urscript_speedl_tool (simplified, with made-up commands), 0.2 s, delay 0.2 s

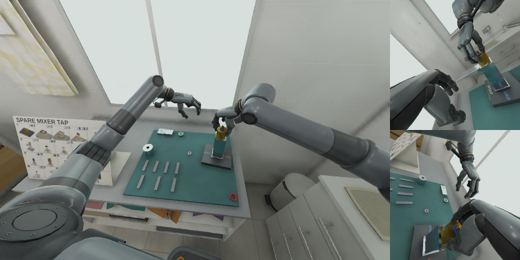R 119 390 423, 0 100 -1, -64 1 77, 34, tips 16 20 123, 26 71 124, 6 70 124, -13 41 60. L -16 394 552, 34 94 5, -93 35 -12, 47, tips 17 -15 124, 26 -78 125, 6 -78 125, -13 -41 66. Base. Head 15 43. Camera 599, 0 68 74, 100 0 0

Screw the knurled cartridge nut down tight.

right: speedl(in_tool([-0.002, 0.006, 0.000, -0.02, 0.01, 1.94]), a=5)
right: rq_move(204)
right: set_thumb([0.000, 0.000, 0.000])
right: set_index([0.000, 0.000, 0.000])
right: set_middle([0.000, 0.000, 0.000])
right: set_ring([0.000, 0.005, -0.007])
left: speedl(in_tool([0.000, 0.000, 0.000, 0.00, 0.00, 0.00]), a=5)
left: rq_move(130)
left: set_thumb([0.000, 0.000, 0.000])
left: set_index([0.000, 0.000, 0.000])
left: set_middle([0.000, 0.000, 0.000])
left: set_ring([0.000, 0.000, 0.000])
set_base([0.000, 0.000, 0.00])
set_head([0.00, 0.00])
